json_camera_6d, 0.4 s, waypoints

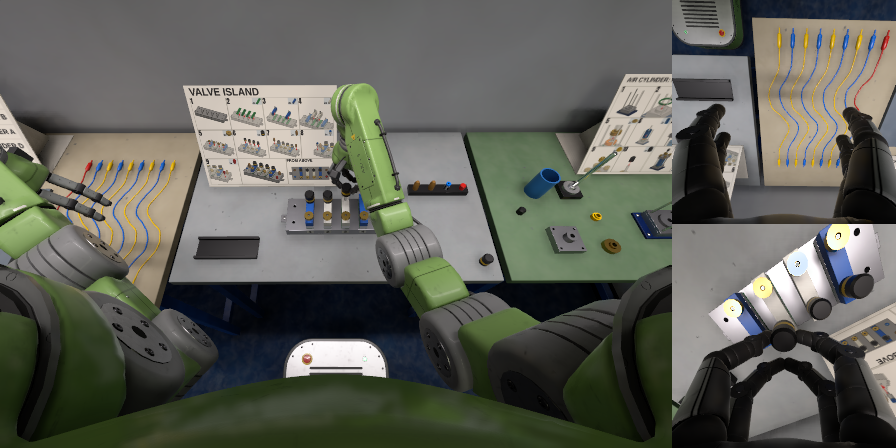R 38 -114 770, 0 47 88, -87 -43 23, 21, tips 18 -18 146, 18 19 145, -18 5 145, -18 -5 145. L -574 -32 590, 0 47 88, -100 0 0, 126, tips 18 74 147, 18 -74 147, -18 -74 147, -18 74 147. Base. Head 0 62. Camera 760, 0 -47 -88
{"right": {"position": [0.038, -0.114, 0.770], "rotation": [-0.490, 0.769, -0.410, -0.872, -0.431, 0.234], "gripper": 0.021, "thumb": [0.018, -0.018, 0.146], "index": [0.018, 0.019, 0.145], "middle": [-0.018, 0.005, 0.145], "ring": [-0.018, -0.005, 0.145]}, "left": {"position": [-0.574, -0.032, 0.590], "rotation": [-0.001, 0.884, -0.468, -1.000, -0.003, -0.002], "gripper": 0.126, "thumb": [0.018, 0.074, 0.147], "index": [0.018, -0.074, 0.147], "middle": [-0.018, -0.074, 0.147], "ring": [-0.018, 0.074, 0.147]}, "base": [0.000, 0.000, 0.000], "head": [0.001, 1.082]}

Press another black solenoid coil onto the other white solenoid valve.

{"right": {"position": [0.035, -0.112, 0.777], "rotation": [-0.491, 0.770, -0.407, -0.871, -0.436, 0.226], "gripper": 0.006, "thumb": [0.018, -0.002, 0.139], "index": [0.018, -0.004, 0.136], "middle": [-0.018, -0.016, 0.133], "ring": [-0.018, 0.016, 0.133]}, "left": {"position": [-0.573, -0.032, 0.590], "rotation": [-0.001, 0.884, -0.468, -1.000, -0.002, -0.001], "gripper": 0.126, "thumb": [0.018, 0.074, 0.147], "index": [0.018, -0.074, 0.147], "middle": [-0.018, -0.074, 0.147], "ring": [-0.018, 0.074, 0.147]}, "base": [0.000, 0.000, 0.000], "head": [0.000, 1.081]}
